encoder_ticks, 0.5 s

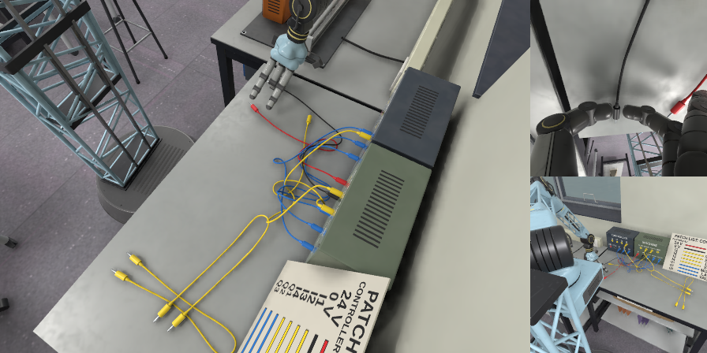R joints -45 78 -28 93 52 38 85, 602 224 20, -19 -11 -97, -14 -98 14, 14, tips 0 -21 157, 30 121 160, 0 16 159, -30 124 158. Torso joints 854. Camera 811 -469 712, -15 44 -89, 93 37 3
1536,2932,1724,3105,2640,2479,3018,14,0,-21,157,30,121,160,0,16,159,-30,124,158,854

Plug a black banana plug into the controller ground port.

1540,2946,1729,3093,2643,2474,3019,16,0,-21,158,30,123,158,0,19,160,-30,126,156,854
